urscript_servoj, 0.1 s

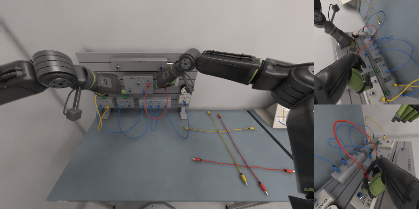R joints 110 27 -102 83 99 -46 -54, 617 -42 1143, 66 -12 -74, -6 98 -21, 3, tips 19 33 106, 19 58 108, 7 45 63, -10 43 56, -22 42 51. L joints 114 59 -91 124 76 -65 -18, 482 196 1185, 62 35 -70, -33 93 17, 13, tips 17 -27 107, 18 -67 108, 6 -44 74, -10 -40 66, -22 -39 59. Torso joints 464. Base. Head 0 40. Camera 107 1 1442, 76 0 -65, 0 -100 0
servoj([1.9164, 0.4690, -1.7824, 1.4431, 1.7364, -0.8001, -0.9446]) # right
rq_move(247) # right
set_thumb([0.019, 0.033, 0.106]) # right
set_index([0.019, 0.058, 0.108]) # right
set_middle([0.007, 0.045, 0.063]) # right
set_ring([-0.010, 0.043, 0.056]) # right
set_little([-0.022, 0.042, 0.051]) # right
servoj([1.9900, 1.0363, -1.5824, 2.1697, 1.3199, -1.1418, -0.3061]) # left
rq_move(221) # left
set_thumb([0.017, -0.027, 0.107]) # left
set_index([0.018, -0.067, 0.108]) # left
set_middle([0.006, -0.044, 0.074]) # left
set_ring([-0.010, -0.040, 0.066]) # left
set_little([-0.022, -0.039, 0.059]) # left
set_torso([0.464])
set_base([0.000, 0.000, 0.0000])
set_head([-0.0005, 0.7002])

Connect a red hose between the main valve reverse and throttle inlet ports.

servoj([1.9096, 0.4620, -1.7777, 1.4222, 1.7429, -0.8029, -0.9623]) # right
rq_move(254) # right
set_thumb([0.019, 0.046, 0.099]) # right
set_index([0.021, 0.045, 0.100]) # right
set_ring([-0.011, 0.042, 0.057]) # right
set_little([-0.022, 0.042, 0.050]) # right
servoj([1.9883, 1.0349, -1.5834, 2.1664, 1.3197, -1.1401, -0.3081]) # left
rq_move(220) # left
set_middle([0.006, -0.044, 0.073]) # left
set_little([-0.022, -0.039, 0.060]) # left
set_base([0.000, 0.000, 0.0002])
